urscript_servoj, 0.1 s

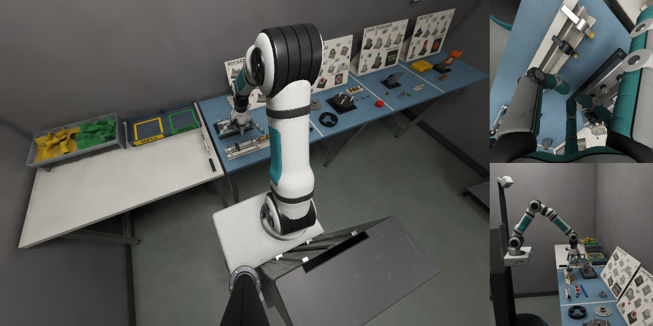R joints 7 25 111 1 43 10, 559 -55 106, 2 1 -100, 96 -29 2, 19, tips 0 -17 132, 113 -37 129, 10 14 133, -10 14 133, -113 -36 129. Torso joints 674. Base. Camera 3 160 783, 46 -20 -87, -39 -92 0
servoj([0.1168, 0.4439, 1.9312, 0.0161, 0.7447, 0.1666])
rq_move(225)
set_thumb([0.000, -0.017, 0.132])
set_index([0.113, -0.037, 0.129])
set_middle([0.010, 0.014, 0.133])
set_ring([-0.010, 0.014, 0.133])
set_little([-0.113, -0.036, 0.129])
set_torso([0.674])
set_base([0.000, 0.000, 0.0000])

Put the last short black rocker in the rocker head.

servoj([0.1029, 0.4224, 1.9768, 0.0181, 0.7247, 0.4669])
set_thumb([0.000, -0.017, 0.133])
set_index([0.112, -0.037, 0.130])
set_middle([0.011, 0.014, 0.133])
set_ring([-0.011, 0.014, 0.133])
set_little([-0.113, -0.036, 0.130])
set_base([0.000, 0.000, 0.0006])
